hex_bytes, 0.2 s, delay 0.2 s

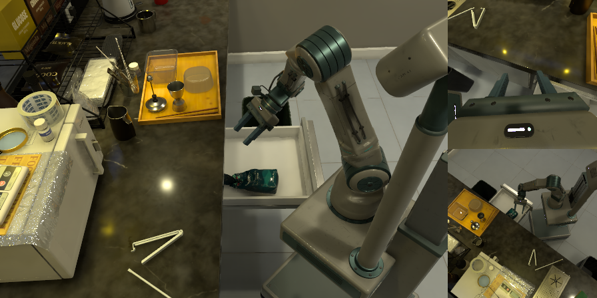R 6 885 870, -70 65 -31, -41 0 91, 61. Camera 1830, -5 74 67, 100 6 0

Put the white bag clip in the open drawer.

9C56BD9208087FD7F8727
